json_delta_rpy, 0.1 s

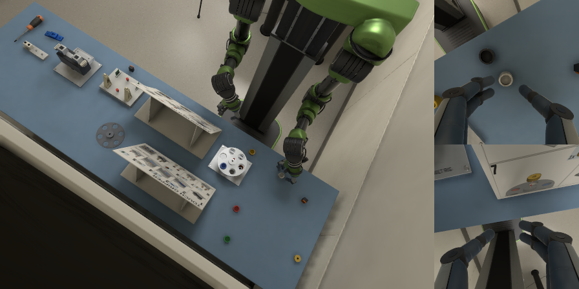R 286 -101 91, 0 0 -100, -9 -100 0, 41, tips 0 -29 146, 12 29 146, -12 29 146. L 377 291 55, 0 0 -100, 52 86 0, 40, tips 0 29 145, 12 -28 147, -12 -27 146. Base. Camera 904 68 1328, -34 -10 -93, -54 84 11

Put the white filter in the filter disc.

{"left": {"position": {"x": -0.2, "y": 0.1, "z": -5.2}, "grip": 0.32}}
